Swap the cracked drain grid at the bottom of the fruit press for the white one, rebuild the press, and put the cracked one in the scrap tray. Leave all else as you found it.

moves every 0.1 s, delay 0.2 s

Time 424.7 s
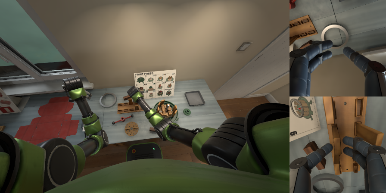C559 R478708367501600498512498401019t500482645i512518647m488518647e531647280 L388659346504598517403500526020t500519645i512482646m488482646e432651265 E494559

hold
L502499499
hold
hold
R502501500t500504500i500495500m500494500
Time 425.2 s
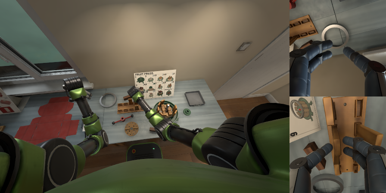C559 R478708367501600498512498401019t500482645i512518647m488518647e531648280 L389659346504598517403500526020t500519645i512482646m488482646e432651265 E494559

hold
R502501500i500495500
Rt500504501i500495500m500494500
Rt500504501i500495500m500494500
Rt500499500i500495500m500499499
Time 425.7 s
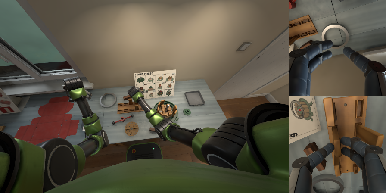C559 R478708367501600498512498401011t500485645i512513647m488512647e531648280 L389659346504598517403500526020t500519646i512482646m488482646e432651265 E494559

R502499499t500505498i500497499m500495498
R502496499t500513493i500491496m500490495
R502485499t500521489i500487493m500485493
R502473499t500521489i500485492m500484492
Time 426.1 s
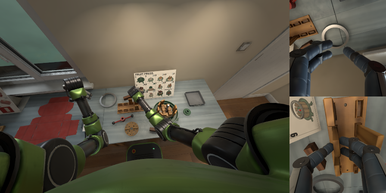C559 R479708367501600498512498401008t500486646i512511647m488511647e531648280 L389659346504598517403500526020t500519645i512482646m488482646e432651265 E494559

R501458499m500483493
R500447499
R500436500t500519491m500483492
R501430500
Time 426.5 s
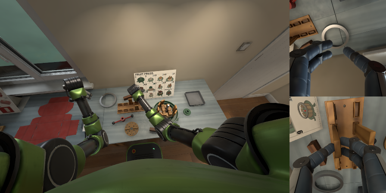C559 R479698367501600498512498401006t500488644i512511646m488511647e531648280 L389659346504598517403500526020t500519645i512482646m488482646e432651265 E494559

R508429498500502501500
R518433496500505500500
R535445492499511500500
R551458490498516500500
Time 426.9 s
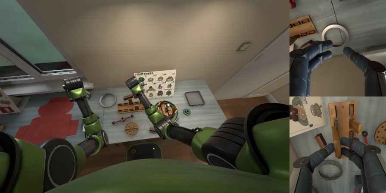C559 R480676367500600499510499401006t500488644i512511646m488510647e530646283 L389659346504598517403500526020t500519646i512482646m488482646e432651265 E494559

R564472487498520500500
R571481486498521500500
R574487486498522500500
R575490486498523500500
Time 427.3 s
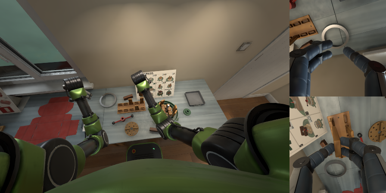C559 R497665364499600498492498400006t500488644i512511646m488510647e535648281 L389659346504598517403500526020t500519646i512482646m488482646e432651265 E494559

R575491486498523500500
R575492486498523500500
R575493486498523500500
R575493487498524500500
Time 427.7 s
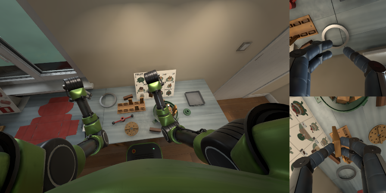C559 R519662359498600496468496405006t500488644i512511646m488510647e542651277 L389659346504598517403500526020t500519645i512482646m488482646e432651265 E494559

R575493487498524500500
R574494486498523500500
R574499485498523500500
R570508485498522500500
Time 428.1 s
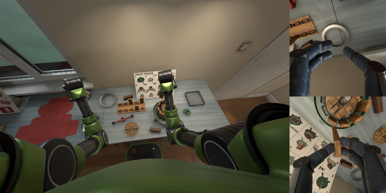C559 R542660356496600495446493416006t500488644i512511646m488510647e549652274 L389659346504598517403500526020t500519645i512482646m488482646e432651265 E494559

R559524488498519500500
R545540491499514500500
R528554494
R516562495500504499500
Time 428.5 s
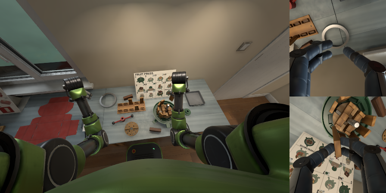C559 R561665352493600494429491430006t500488644i512511646m488510647e553654269 L389659346504598517403500526020t500519645i512482646m488482646e432651266 E494559

R506558497
R502548498
R500531498
hold
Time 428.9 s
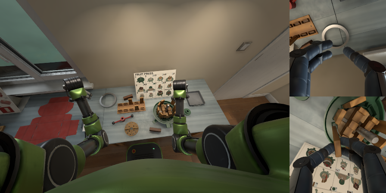C559 R565683351494600494427491432006t500488644i512511646m488510647e554655261 L389659346504598517403500526020t500519645i512482646m488482646e432651266 E494559

hold
hold
hold
hold
